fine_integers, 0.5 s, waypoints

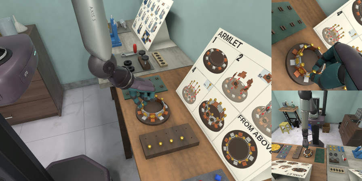R 466 -31 68, 3 -10 -99, 95 31 0, 0, tips 16 37 124, 16 57 125, 7 45 63, -10 43 56, -22 42 51. Base. Camera 357 -486 525, 15 75 -64, 97 -24 -7
46643,-3059,6788,17941,24740,-910,0,1581,3703,12435,1596,5651,12534,664,4490,6250,-1032,4318,5588,-2209,4199,5087,0,0,0

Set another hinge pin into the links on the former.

46581,-3098,5564,17935,24749,-902,0,1568,4809,12132,1796,4552,12134,661,4487,6232,-1067,4273,5544,-2157,4147,5117,-1,-4,0
